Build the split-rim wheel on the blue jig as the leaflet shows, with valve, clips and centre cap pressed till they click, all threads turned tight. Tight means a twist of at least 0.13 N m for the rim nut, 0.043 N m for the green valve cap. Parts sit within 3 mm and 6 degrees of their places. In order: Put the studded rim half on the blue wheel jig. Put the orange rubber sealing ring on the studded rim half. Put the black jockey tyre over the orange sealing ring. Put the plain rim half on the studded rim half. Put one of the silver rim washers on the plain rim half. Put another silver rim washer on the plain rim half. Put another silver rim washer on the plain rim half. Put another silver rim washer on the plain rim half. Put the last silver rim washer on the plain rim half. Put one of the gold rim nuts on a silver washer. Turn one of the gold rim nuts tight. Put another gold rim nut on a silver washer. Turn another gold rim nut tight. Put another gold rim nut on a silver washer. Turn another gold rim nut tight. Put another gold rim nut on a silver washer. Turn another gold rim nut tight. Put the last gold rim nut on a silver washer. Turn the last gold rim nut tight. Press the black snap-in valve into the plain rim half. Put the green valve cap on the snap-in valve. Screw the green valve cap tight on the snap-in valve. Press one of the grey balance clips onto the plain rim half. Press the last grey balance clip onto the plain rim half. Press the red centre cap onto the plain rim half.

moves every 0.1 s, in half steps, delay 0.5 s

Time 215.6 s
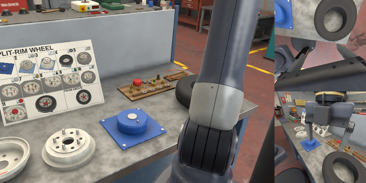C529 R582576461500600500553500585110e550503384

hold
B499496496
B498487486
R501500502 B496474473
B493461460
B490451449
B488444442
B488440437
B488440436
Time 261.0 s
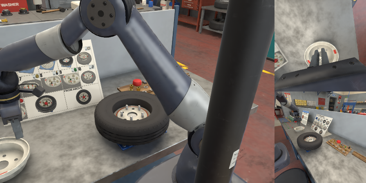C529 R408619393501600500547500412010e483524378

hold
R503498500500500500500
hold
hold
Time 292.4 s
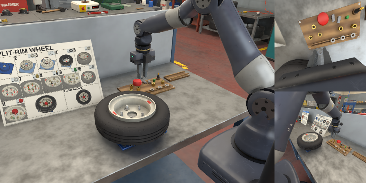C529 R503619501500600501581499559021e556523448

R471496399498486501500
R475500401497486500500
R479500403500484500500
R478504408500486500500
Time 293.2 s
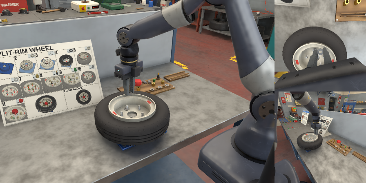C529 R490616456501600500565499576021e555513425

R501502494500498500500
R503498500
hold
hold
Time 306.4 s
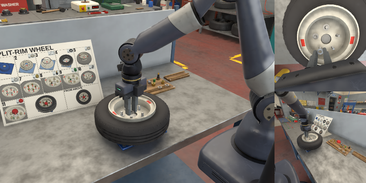C529 R493622431500600500569500573020e557509413

hold
hold
R502500499
R502502499
R503510498
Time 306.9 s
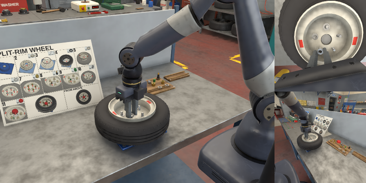C529 R494624431500600500569500573020e556510414

R504518499
R503520500
R501520502
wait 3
R503500500500500500515
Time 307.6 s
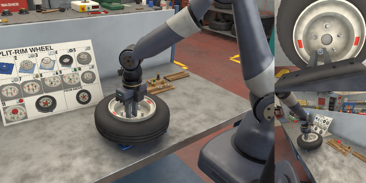C529 R494627431500600500569500573020e554511414

R503500500500500500506
hold
hold
hold
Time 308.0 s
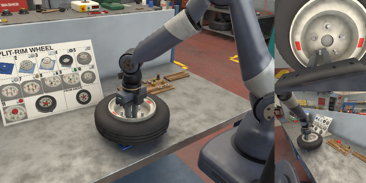C529 R494629431500600500569500573020e553511414

hold
R503472500
R504448502
R509446516
R517460535
R525472564
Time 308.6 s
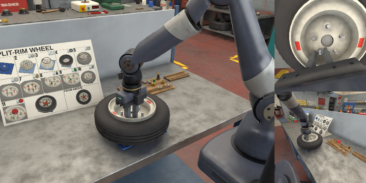C529 R494629431500600500569500573026e553512414

R534482587
R538488597
R538492597500500500504
R538496597
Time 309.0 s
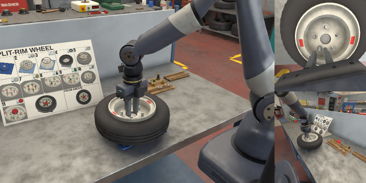C529 R495621432500600500569500573026e558509414

R538500597
R539504598
R539506598
R537506595
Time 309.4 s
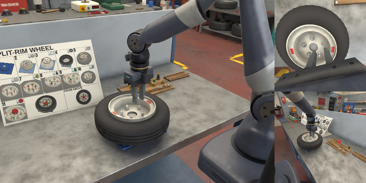C529 R501617449500600500569500573026e562507419

R535506589
R534506585502500499503
R531506581
R531512581502500499496
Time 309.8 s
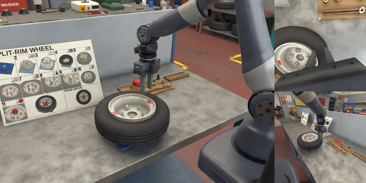C529 R509617470500600499569501573030e564509428

R532518579
R529524575
R529528571501500502500
R527538562
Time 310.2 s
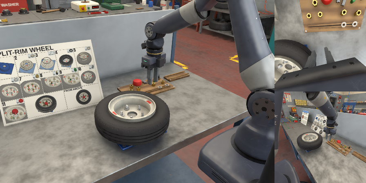C529 R517618490500600499569500573033e565513439

R525544549
R517544532
R510538517
R506520505
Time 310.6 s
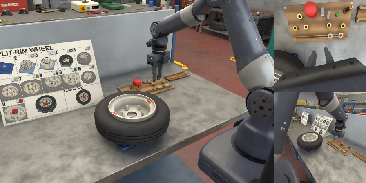C529 R523622508501600500569500573029e565519449

R503504500
R500498497
hold
hold
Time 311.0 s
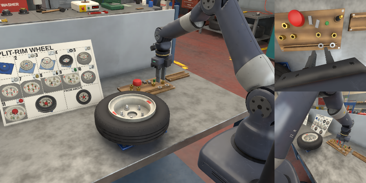C529 R528632519500600500569500573029e565526458

hold
hold
R502498496
hold
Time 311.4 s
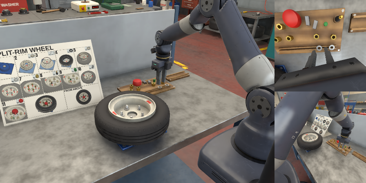C529 R529634520500600500569500573029e565528460

hold
hold
hold
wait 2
R499510498
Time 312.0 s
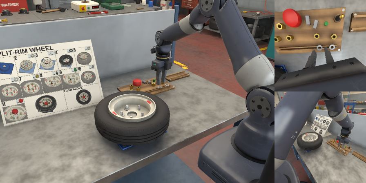C529 R529634519500600500569500573029e565528459

R496520498
R497520500
R502516499
R503516500
R503516500
R501510502
R502504499
hold
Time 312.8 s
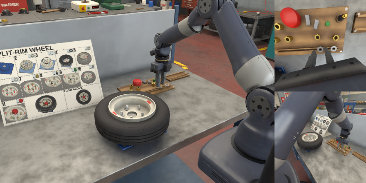C529 R528638519500600500569500573029e564529461

R502502499500500500471
hold
hold
hold
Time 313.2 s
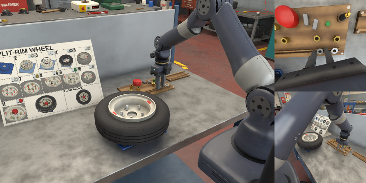C529 R528641520500600500569500573029e563531462

hold
hold
R500476497
R498448491
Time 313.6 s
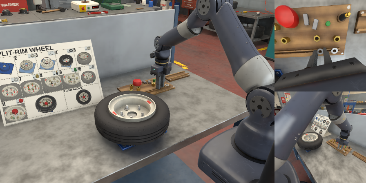C529 R528641520500600500569500573021e563531462

R492424473
R488418451
R483428430
R479444416
R478458404
R476466398
